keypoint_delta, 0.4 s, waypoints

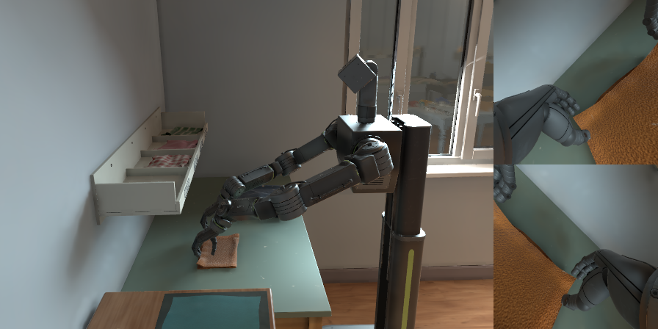R -163 811 1647, 0 100 0, -100 -1 -4, 36, tips 13 15 104, 18 64 105, 3 64 105, -11 64 102, -23 66 91. L -171 810 1444, 0 100 0, 100 0 -6, 37, tips 13 -15 105, 18 -64 105, 3 -64 105, -10 -64 102, -23 -66 92. Base. Camera 867, -1 31 95, 100 2 0

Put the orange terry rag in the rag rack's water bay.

R498471512502500501502501500t500499500i500501500m500500500r500499500l500499500 L498472487502499497502500499t500501500i500499500m500499500r500501500l500501501 B500500500
